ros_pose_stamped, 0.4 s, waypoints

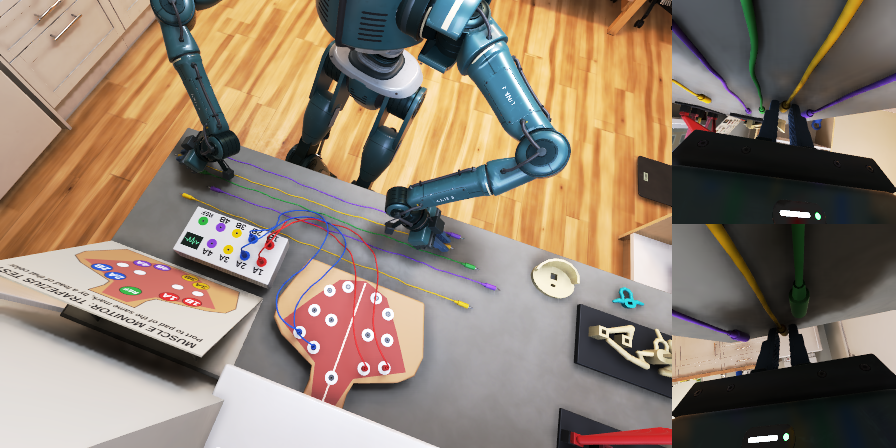R 514 -266 795, 22 -74 -64, 96 29 0, 15. L 293 470 795, -22 74 -64, -96 -28 0, 15. Base. Camera 747 370 1632, -36 -18 -92, -58 81 6
right_pose: {position: {x: 0.5137, y: -0.2661, z: 0.7954}, orientation: {x: 0.541, y: 0.726, z: -0.253, w: 0.341}}
right_gripper: {position: 0.0146}
left_pose: {position: {x: 0.2932, y: 0.4701, z: 0.7954}, orientation: {x: -0.726, y: 0.541, z: 0.340, w: 0.254}}
left_gripper: {position: 0.0152}
base: {forward: 0.0000, left: 0.0000, turn_left: 0.000}

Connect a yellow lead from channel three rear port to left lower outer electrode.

right_pose: {position: {x: 0.5131, y: -0.2655, z: 0.7924}, orientation: {x: 0.542, y: 0.727, z: -0.252, w: 0.337}}
right_gripper: {position: 0.0000}
left_pose: {position: {x: 0.2936, y: 0.4700, z: 0.7935}, orientation: {x: -0.726, y: 0.542, z: 0.339, w: 0.253}}
left_gripper: {position: 0.0000}
base: {forward: -0.0001, left: 0.0000, turn_left: 0.000}
